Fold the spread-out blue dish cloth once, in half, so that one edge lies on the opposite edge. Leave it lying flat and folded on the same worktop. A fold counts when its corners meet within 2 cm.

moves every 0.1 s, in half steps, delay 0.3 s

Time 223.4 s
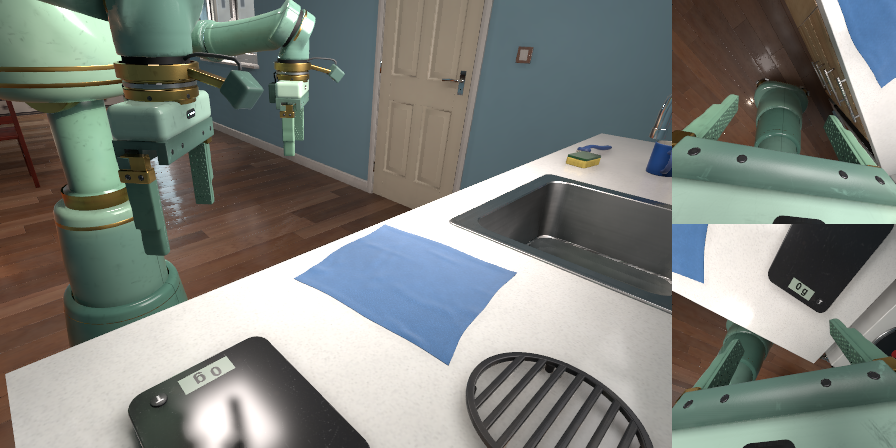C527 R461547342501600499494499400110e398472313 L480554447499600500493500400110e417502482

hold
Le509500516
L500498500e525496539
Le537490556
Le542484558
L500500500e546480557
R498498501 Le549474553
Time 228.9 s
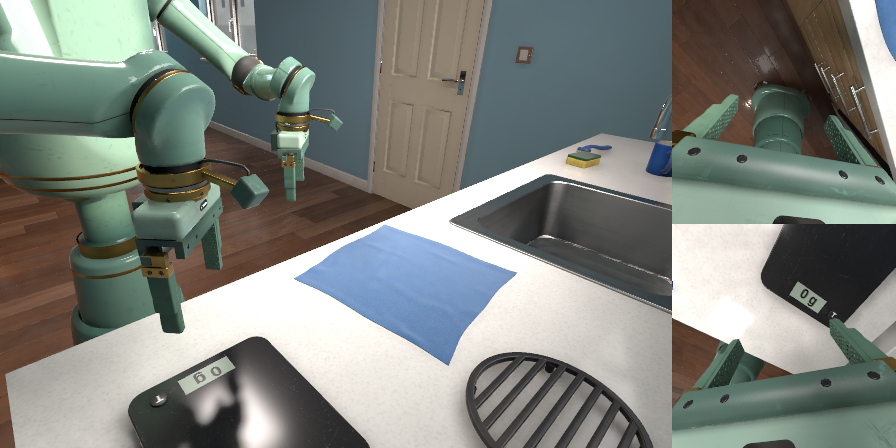C527 R461570342501600499494499400110e400503307 L480578447500600500494500400110e447527510

Re503522492 Le522520506
Re503522492 Le522518506
Re504522494 Le522518506
Re504522494 L498498501e522516506
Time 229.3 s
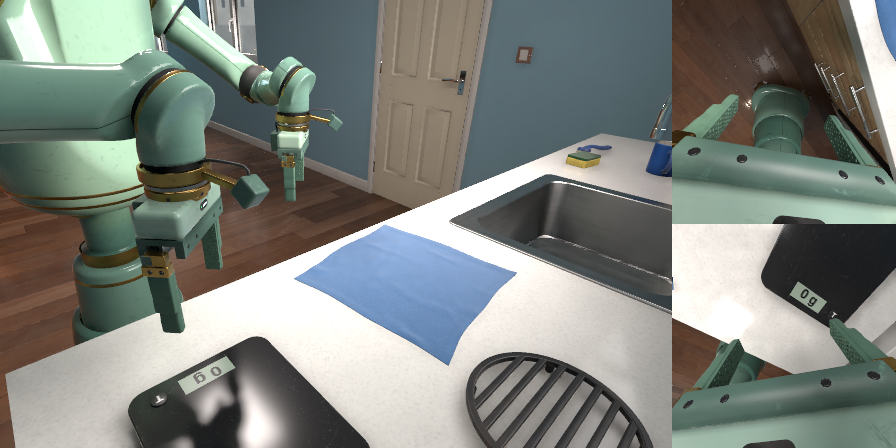C527 R461570342501600499494499400110e400507305 L480578447500600500494500400110e450532512

Re504522494 Le525514507
Re504524494 Le526512506
Re504526494 Le526512506
Re505526496 Le526512504
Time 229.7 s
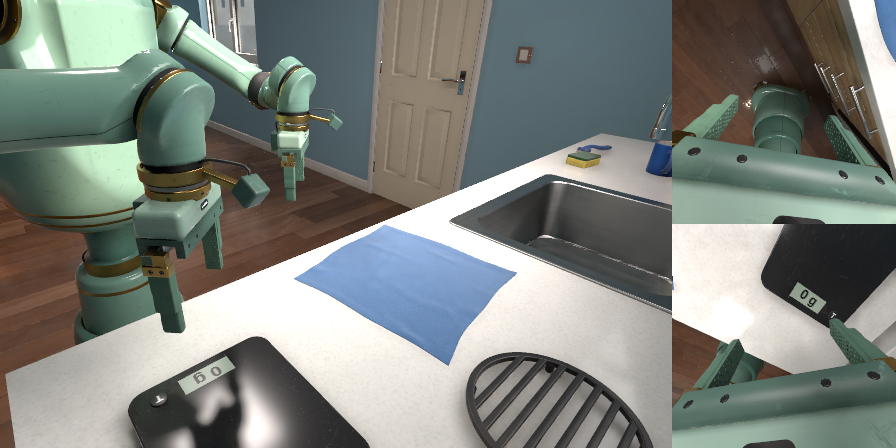C527 R461570342501600499494499400110e401512303 L480578447500600500494500400110e455536513

Re505524496 Le526510504
Re505524496 Le526508504
Re507526495 Le526508504
Re507526495 L498500501e526508504
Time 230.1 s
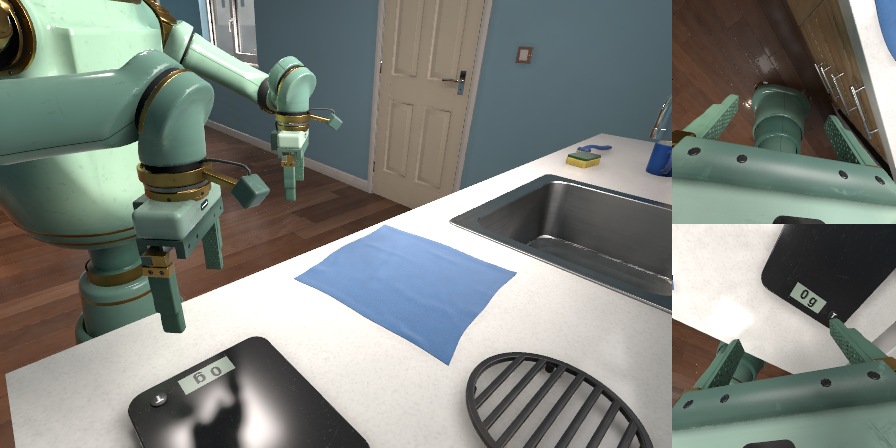C527 R461570342501600499494499400110e401517302 L480578447500600500494500400110e461539514

Re507528497 Le526506504
Re507528497 Le525506502
R500500500e507528497 Le525506502
Re510530498 L500500500500502500500e525506502
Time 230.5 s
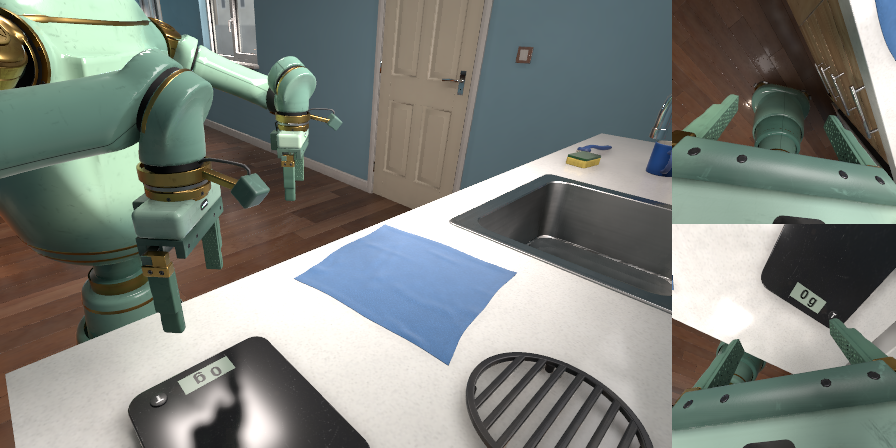C527 R461570342501600499493499400110e402522301 L480578447500600500494500400110e466540515

Re510532498 L500500500e524504501
Re510530498 Le522504501
Re510530498 L498500501e520504502
Re513530499 Le520506500
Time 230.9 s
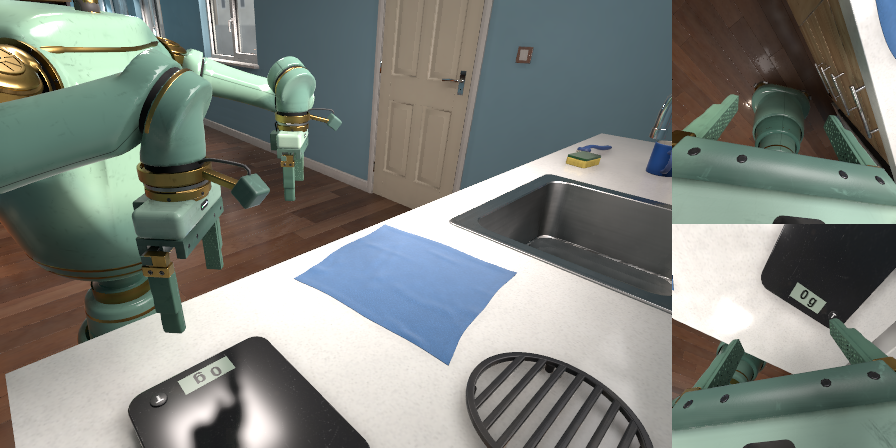C527 R461570342501600499493499400110e404528300 L480578447500600500493500400110e471542516

R500500500e513530499 Le520506500
Re513528499 Le519504499
Re513524499 L500500500e515502500
Re511520500 Le513502499
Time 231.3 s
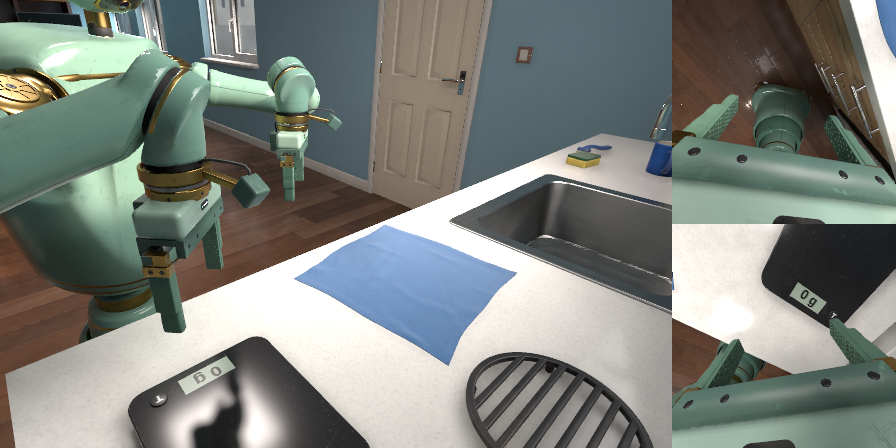C527 R461570342501600499493500400110e406535300 L480578447500600500493500400110e476543516

Re511518500 L498502501e511504500
Re509518501 Le511504500
R500502500e508516499 Le508502499
Re506514500 Le506502500
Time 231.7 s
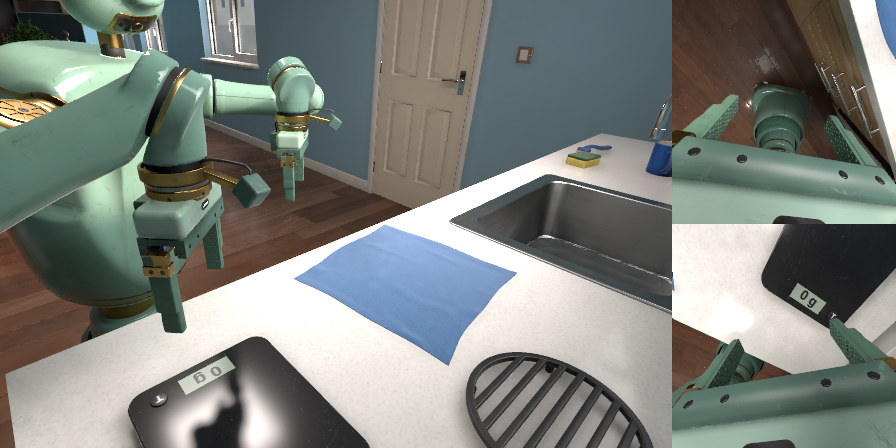C527 R461570342501600499493500400110e409540299 L480578447500600500493500400110e479543516

Re506510500 Le506504500
hold
Re504508500 Le504502500
R500500500
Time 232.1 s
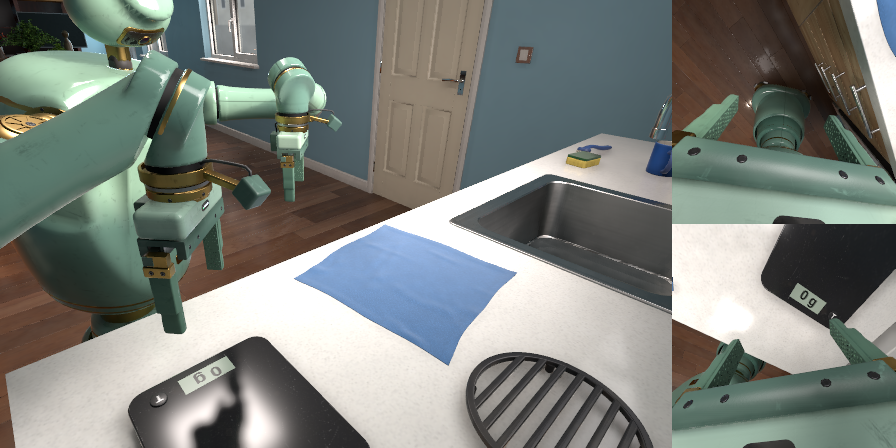C527 R461570342501600500493500400110e410543299 L480578447500600500493500400110e481544516

hold
L500500500
hold
hold
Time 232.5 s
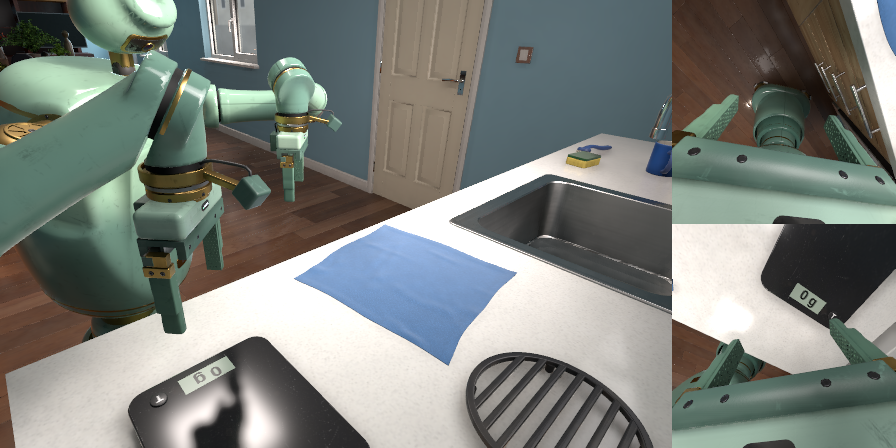C527 R461571342501600500493500400110e411544299 L480578447500600500493500400110e482544516

R523502503498502496492 L502502480499502498493
R551506509497506493477e541504509 L504502457498506496478e509488464
R580510510496510491500e558502514 L507502434498512496500e512490441
R599510513495514487484e569500521 L511502419498514494484e512502425
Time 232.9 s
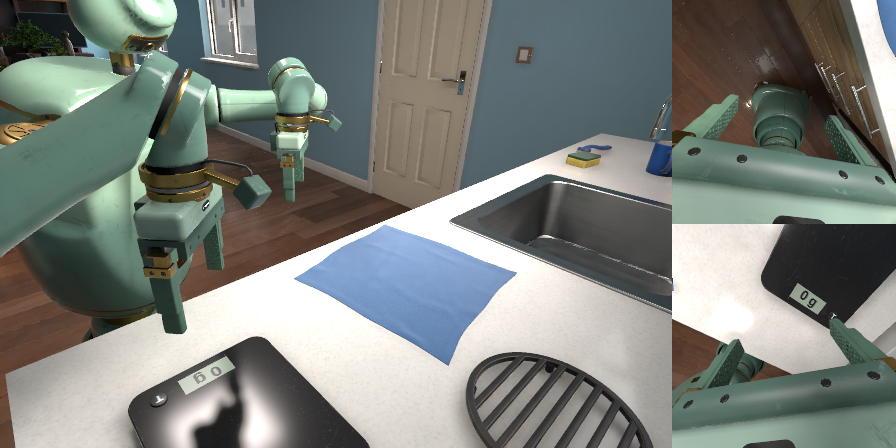C527 R462571342501600499493499400110e411544299 L480578446500600500493500400110e482544516

R606510514495516483500 L511502413497516493500e508512416
R606510514494518481481 L510502411496518491482e503516414
R608512513494520481500 L509502409495518489500e497520416
R609512512493520479477 L509504409493520490478e493524416
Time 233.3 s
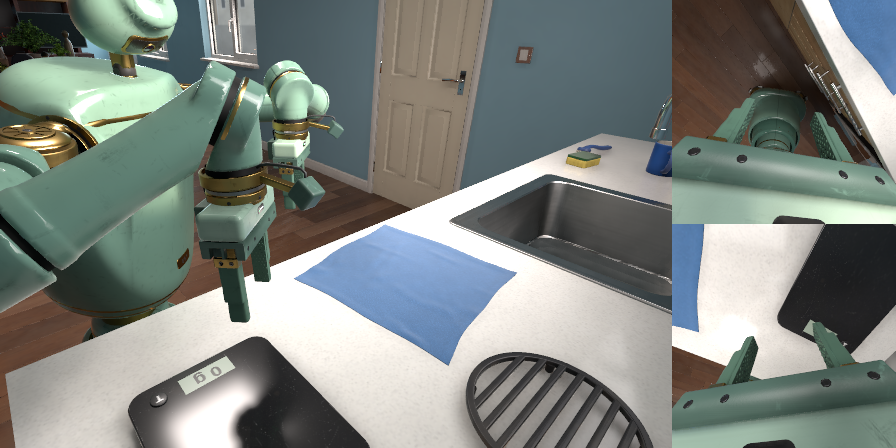C527 R477572344507600496486497401071e423545302 L481579434502600499486500401072e484543504

R609514512492520477500 L512504410493522490500e487526419
R607514511492522475500 L512504410495522489496e482528416
R601516507491526473500 L511504413495524487500e479526424
R593516504490526472500 L509504418492528486500e480520437
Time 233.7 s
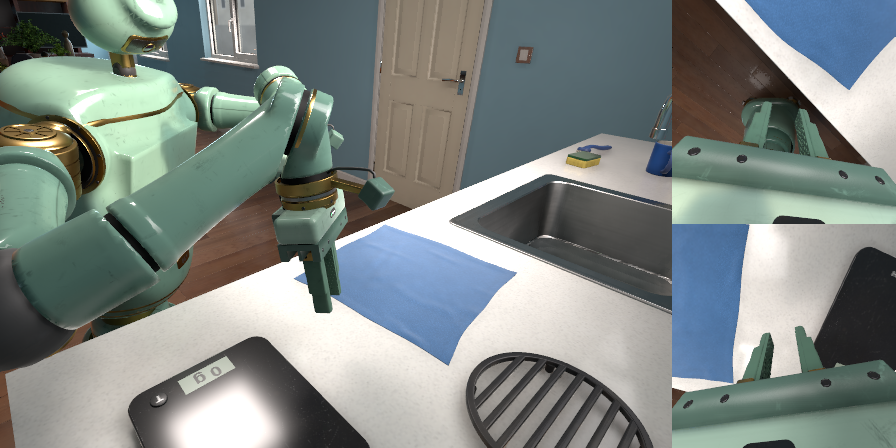C527 R503575347520597489470495405029e439549310 L484579412509599495471498404032e484546485

R580516503490526472500 L510504431492528486500e481518449
R565514501491526473500 L508504442494528485500e482516462
R549512497492524475500 L506504458495524487500e489510479
R533510495491518480500 L504502472495520489500e494512492
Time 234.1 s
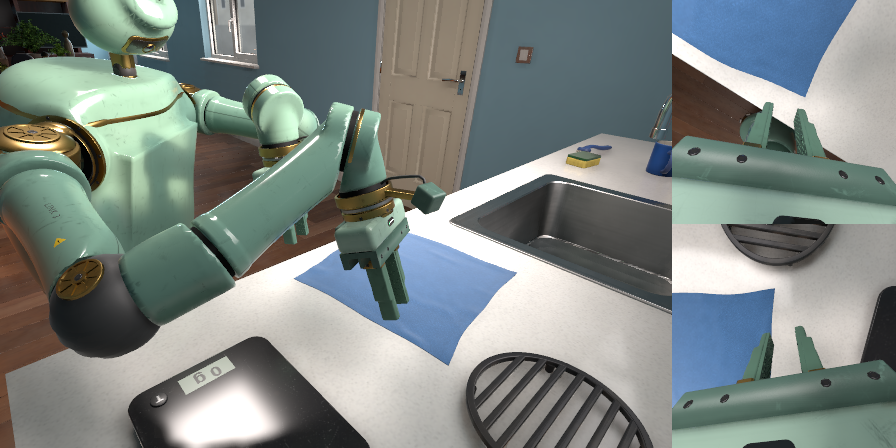C527 R524579348533592478453496412029e451556320 L486581394516598490453498412028e479550469

R522510495494514485500 L502504484494516492500e497516497
R514508496495510489500 L502502490495512493500
R505504496
hold
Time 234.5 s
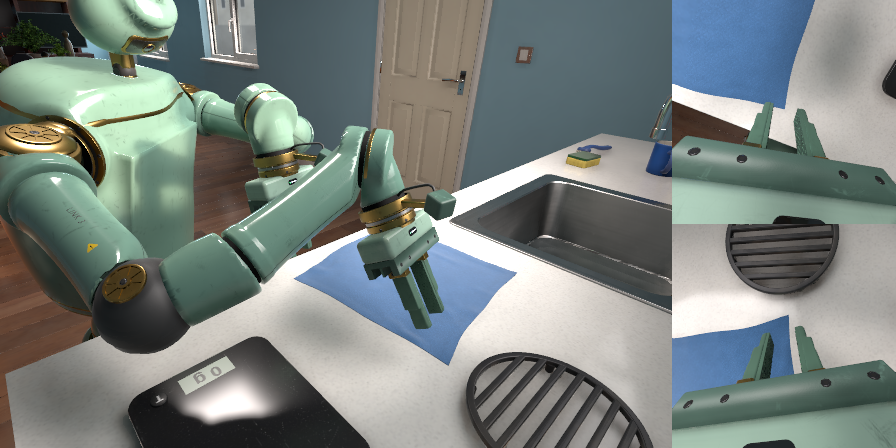C527 R534582347542584467439499421029e456561326 L487582386521596483439500421028e476553463

hold
L498500501
hold
hold
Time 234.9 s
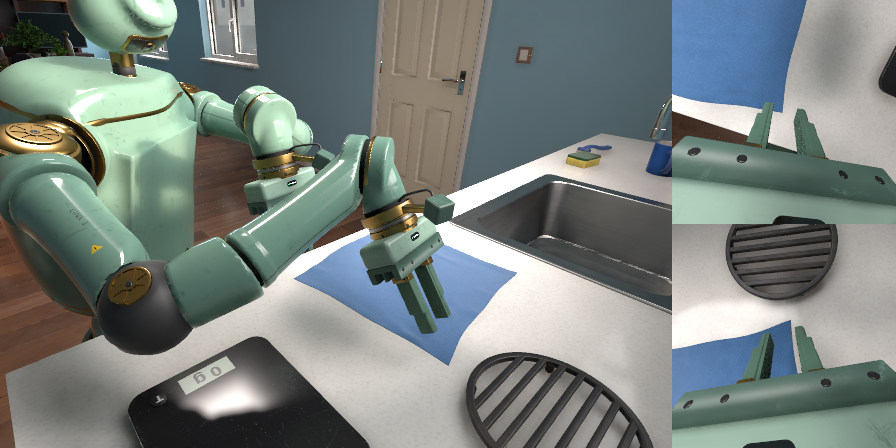C527 R535583346544582464436500423029e456562327 L488582385523596481436500423028e476554463

hold
R498498501 L498498501
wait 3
R508520492500502500500 L502524504500502500500
R515542483500504500500 L505548507500504500500
R520552481500504500500 L510558502500504500500
R520546481 L511552495500504500500
R512528488 L505532496
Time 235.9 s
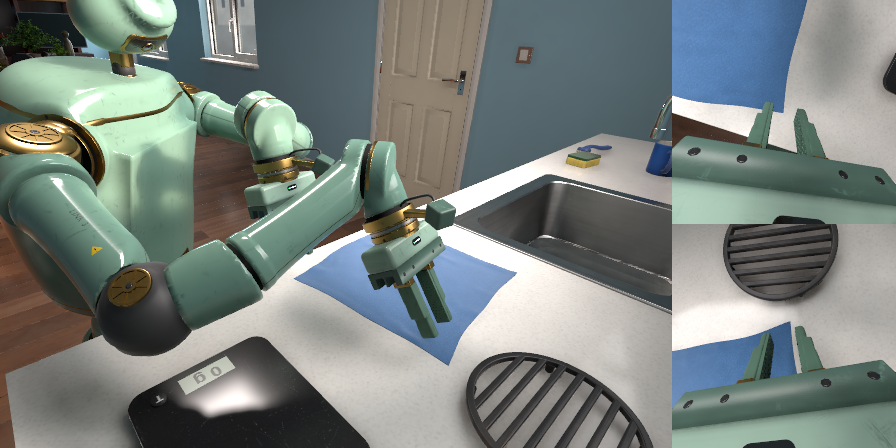C527 R536585345543582463436500423029e456563327 L488585386522596481436500424028e476556464

L500510500
L500504500
hold
hold
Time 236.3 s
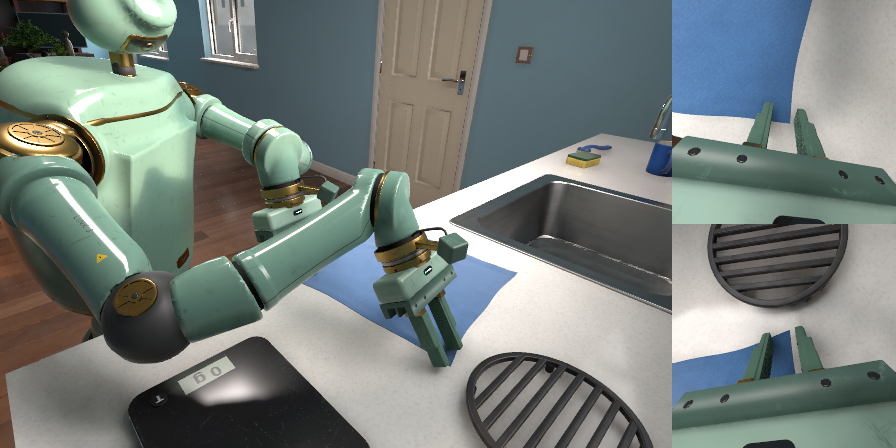C527 R539592342543582463435500424029e455566328 L489594386522596480434500425028e475563465

R499506498 L502506499
R499504498501502502500 L502510499
hold
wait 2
R502504499498500501471 L502508499500500500472
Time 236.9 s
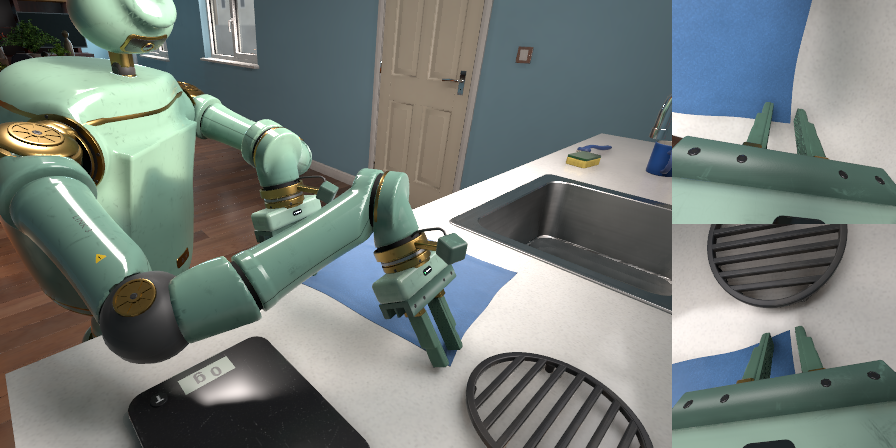C527 R539592342543582463434501425029e455566328 L489594386522595480434500425028e475563465

L502506499
hold
hold
hold
hold
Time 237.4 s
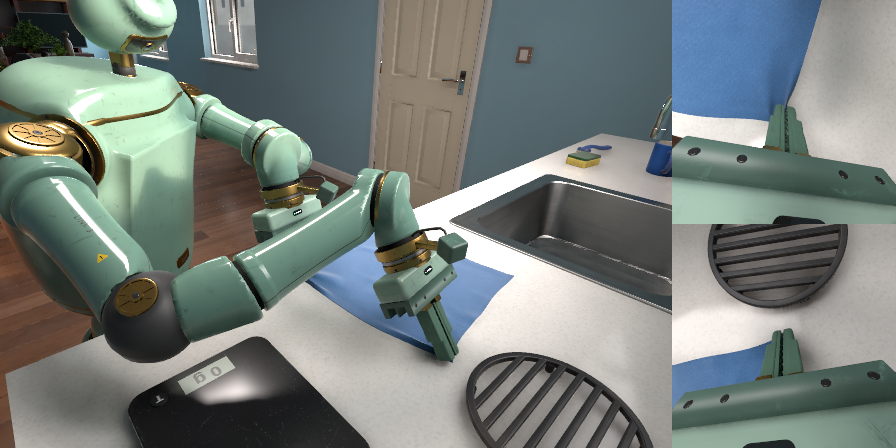C527 R540592342543582462434500425002e455566328 L490594386523595481434501425002e475563465

R505482507 L506486508e504498505
R511462517 L512464519e510484513
R519442529 L520444531e517466521
R523432540502500499500 L525432539e521456528
R531430548505500496500 L534430549e520456537
R539432555508500492500 L540434559e520458542
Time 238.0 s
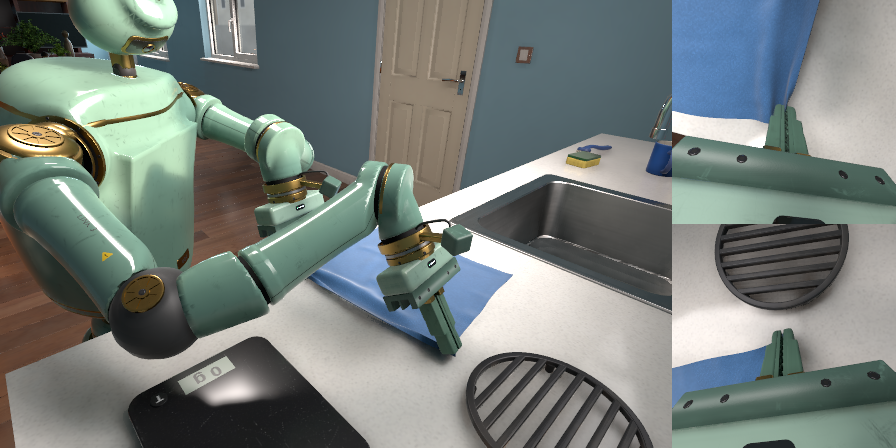C527 R541589343543582463434500425002e458565330 L491591387522595480434500425002e476562466

R546444567512500488500 L547448569e518470553
R550460577515498485500 L552468576e516486558
R553482580516498482500 L555492579e511506563
R555506579518500481500 L555512579e506524560
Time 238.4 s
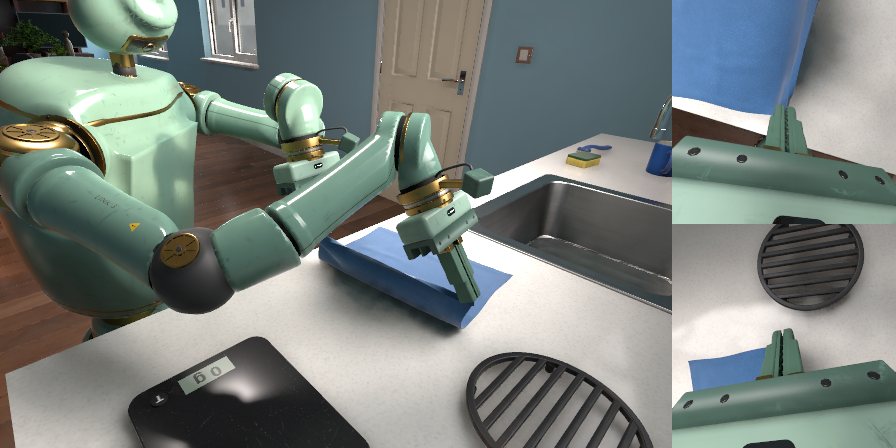C527 R547576351544583465434503425002e466557339 L497578396523595480434500425002e480553474

R555528579519500483500 L553530575e502538556
R551540574517500484500 L550542572e498546551
R542544563515500485500 L544546562
R532538550512498488500 L533540547
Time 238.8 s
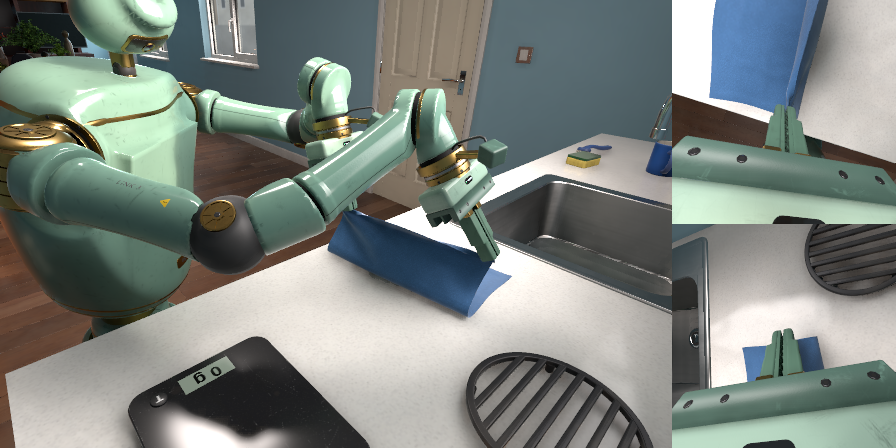C527 R558570367552581474435518426002e471553351 L509573412522595480434500425002e483554487

R516524528 L517524525
hold
R500502500501500497500 L498500501
hold
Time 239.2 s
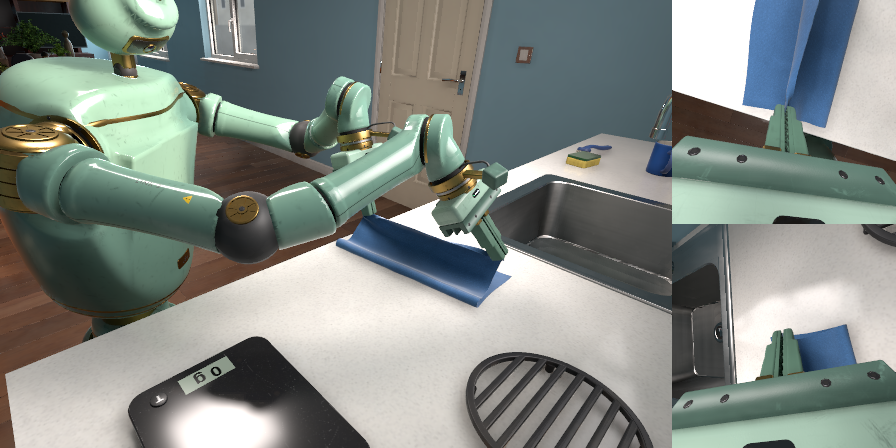C527 R569579382561578484438534429002e474556360 L520583427522596480434500425002e482563497

hold
hold
hold
R511518511 L519520518
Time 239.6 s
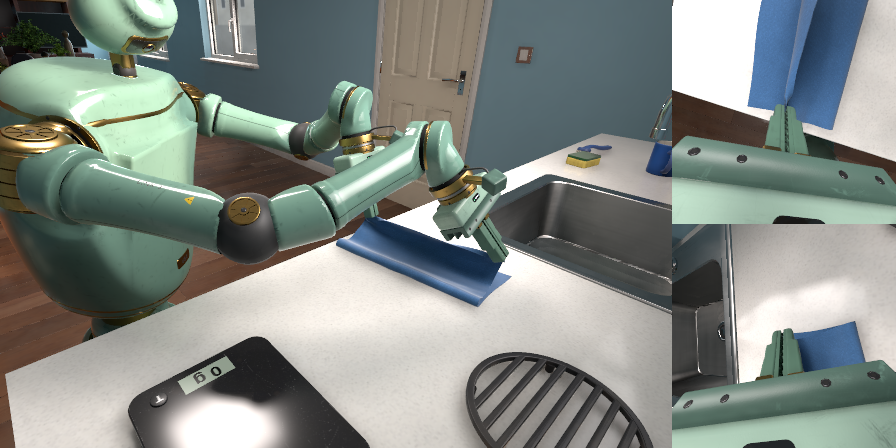C527 R570580384562577485439535429002e474557361 L521584428522595481434500425002e482564497

R523536523 L537538536
R525538528 L539540540
R517526521 L528528530
R508512508 L513514514
L502504506
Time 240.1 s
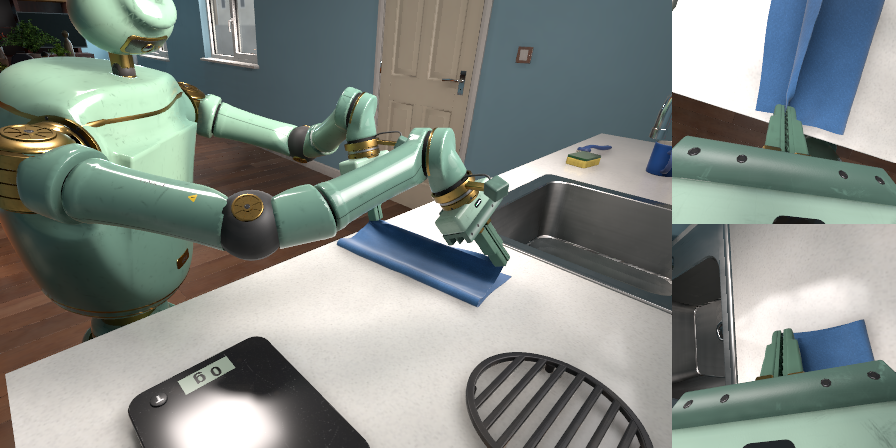C527 R573584386562577485439535429002e475557365 L525588431522596481434500425002e481567499

hold
hold
hold
hold
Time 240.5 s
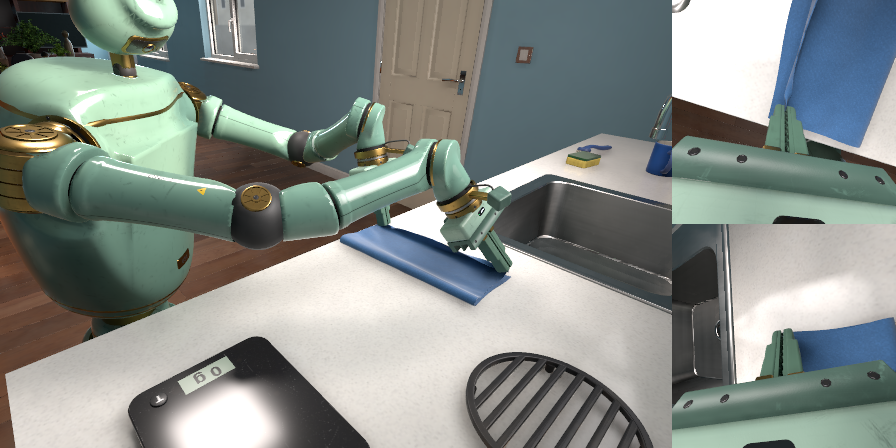C527 R575588388562577485439535429002e475557369 L529592435522595480434500425002e480570501

R498498501500500500529 L499498498500500500529
hold
hold
L498500501
R490488502500500500513 L495486504500500500513
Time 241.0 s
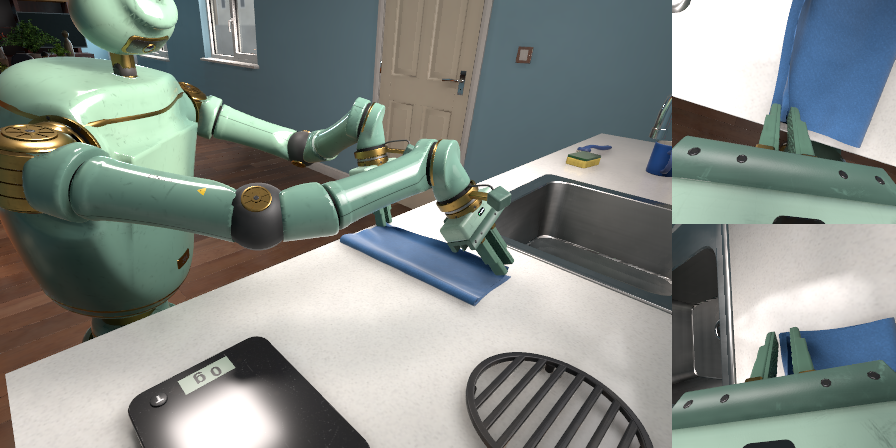C527 R575588388562577485439535429030e475557369 L529592435522596481434500425026e480570501

R474468506 L491460508
R456446510500500500539e496496465 L484432513500500500539e510460513
R443428513 L477412516e512442519
R438422513500500500536 L475404519500500500536e512430523
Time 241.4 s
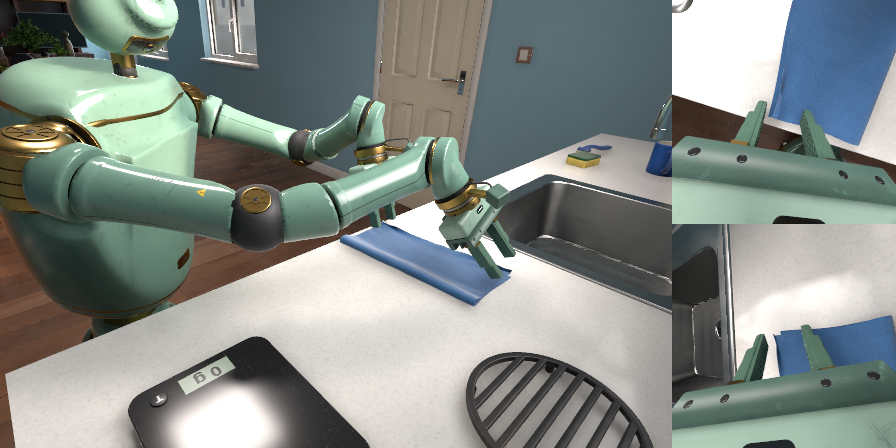C527 R574586389562577485439535429044e475557369 L528590436522596481434500425044e480569501

R441426514 L475410519e511428521
R458446509 L482434514
R480474504 L492468506
hold
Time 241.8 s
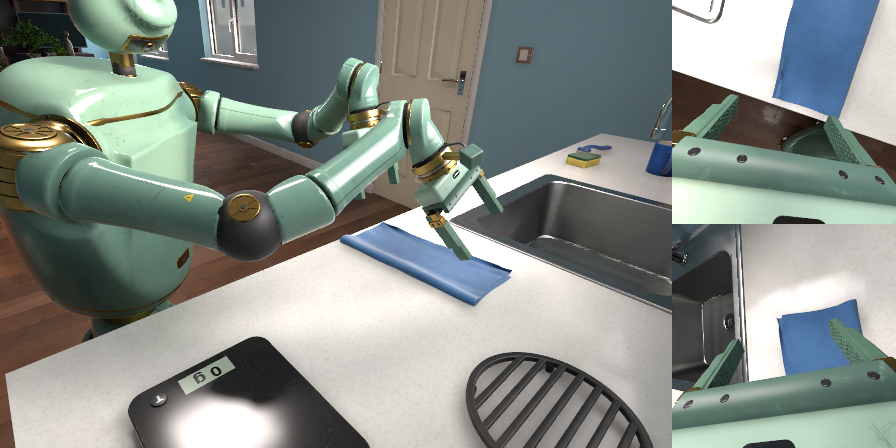C527 R562571392563577485439536429110e474556361 L524572440523595480434500425110e483558505

hold
R498498501
hold
hold
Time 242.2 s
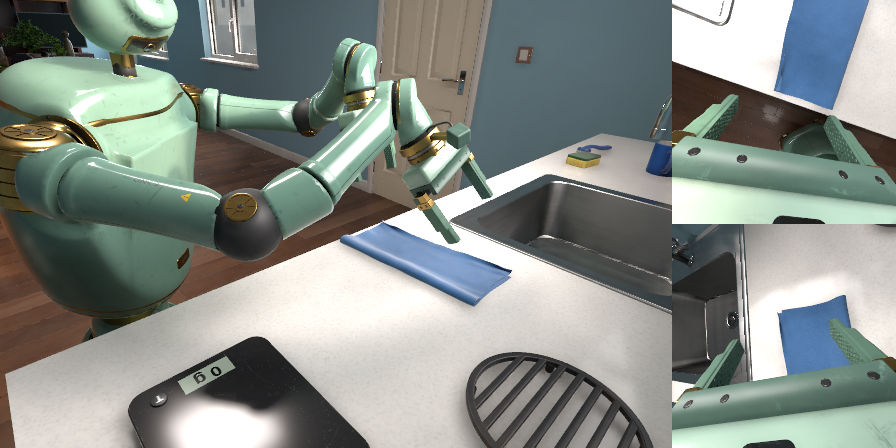C527 R559567393562577485439536429110e474555359 L523566441522596480434500425110e484551507

hold
hold
hold
hold
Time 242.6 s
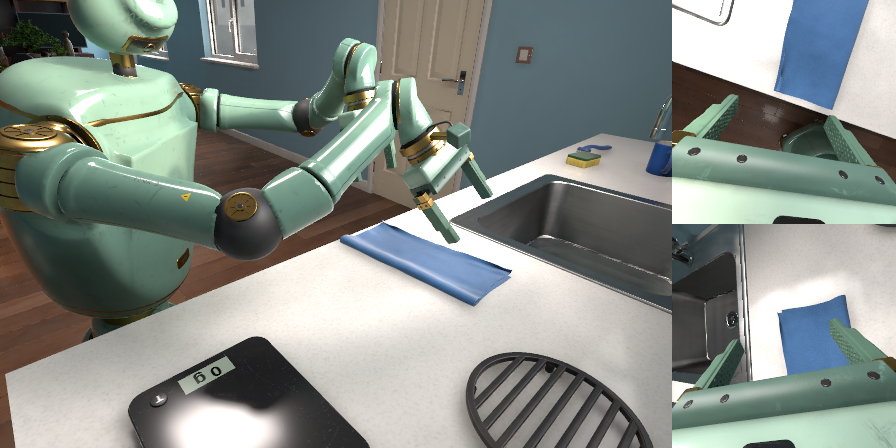C527 R558567393562577485439536429110e474555359 L523566441522596480434500425110e484551507

hold
hold
hold
hold
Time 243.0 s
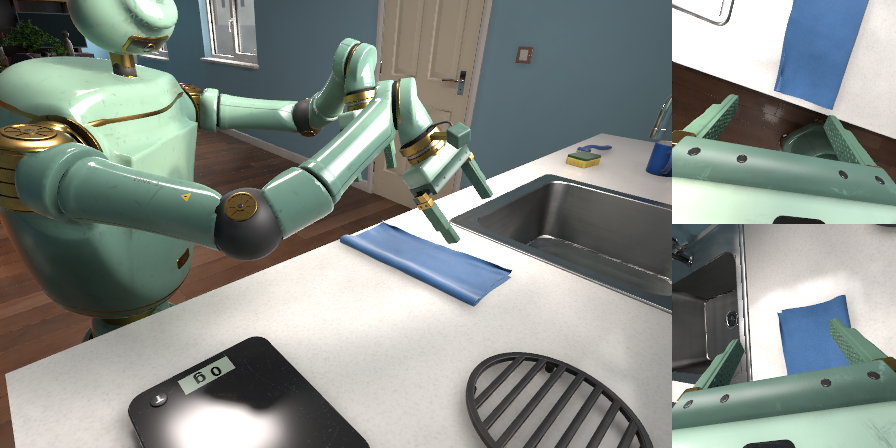C527 R558567393562577485439536429110e474555359 L523566441522596480434500425110e484551507

done
